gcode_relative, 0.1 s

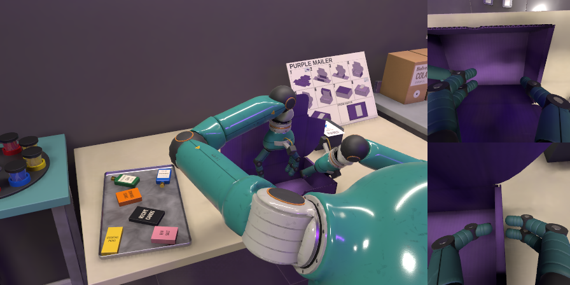R 553 -99 42, 65 10 -76, 12 -99 -3, 19, tips 0 -19 128, 12 18 130, -12 18 130. L 505 52 106, 2 0 -100, -4 100 0, 75, tips 0 47 145, 12 -46 146, -12 -45 147. Base. Camera -347 453 713, 85 -21 -48, -25 -97 -1

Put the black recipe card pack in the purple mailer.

T1 G91 G1 X-0.5 Y0.1 Z8.9 A-0.4 B1.3 C0.0 S27.8
T1 M100 (thumb) 0.0 -1.8 -0.3
T1 M100 (index) 0.0 3.3 0.2
T1 M100 (middle) 0.0 2.7 0.2
T2 G91 G1 X-3.8 Y3.6 Z3.8 A-0.5 B-1.6 C-7.6 S69.2
T2 M100 (thumb) 0.0 10.5 0.0
T2 M100 (index) 0.0 -5.3 0.0
T2 M100 (middle) 0.0 -6.3 0.0
